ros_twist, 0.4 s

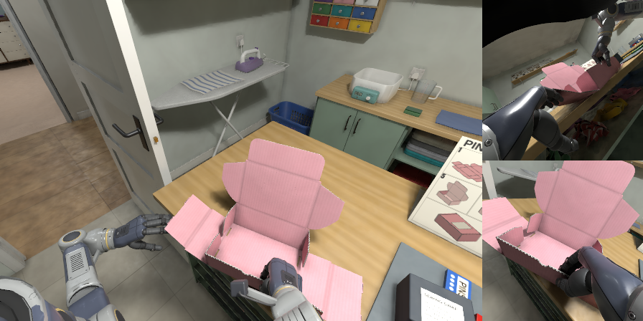R 345 23 903, 7 31 -95, 99 -11 3, 0, tips 15 40 124, 21 53 124, 4 52 125, -13 51 121, -28 49 109. L 416 333 865, 38 -69 -62, -30 54 -79, 83, tips 15 2 124, 21 -96 126, 4 -96 125, -13 -96 122, -28 -97 106. Base. Head 14 40. Camera 113 22 1490, 74 18 -65, 24 -97 0

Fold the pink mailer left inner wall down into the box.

right_twist: {linear: {x: 0.000, y: 0.000, z: 0.000}, angular: {x: 0.00, y: 0.00, z: 0.00}}
right_gripper: {position: 0.000}
right_thumb: {thumb_x: 0.000, thumb_y: 0.000, thumb_z: 0.000}
right_index: {index_x: 0.000, index_y: 0.000, index_z: 0.000}
right_middle: {middle_x: 0.000, middle_y: 0.000, middle_z: 0.000}
right_ring: {ring_x: 0.000, ring_y: 0.000, ring_z: 0.000}
right_little: {little_x: 0.000, little_y: 0.000, little_z: 0.000}
left_twist: {linear: {x: 0.024, y: -0.043, z: 0.096}, angular: {x: 0.14, y: 0.04, z: -0.54}}
left_gripper: {position: 0.083}
left_thumb: {thumb_x: 0.000, thumb_y: 0.000, thumb_z: 0.000}
left_index: {index_x: 0.000, index_y: 0.000, index_z: 0.000}
left_middle: {middle_x: 0.000, middle_y: 0.000, middle_z: 0.000}
left_ring: {ring_x: 0.000, ring_y: 0.000, ring_z: 0.000}
left_little: {little_x: 0.000, little_y: 0.000, little_z: 0.000}
cmd_vel: {linear: {x: 0.000, y: 0.000}, angular: {z: 0.000}}
head: {pan: 0.00, tilt: 0.00}
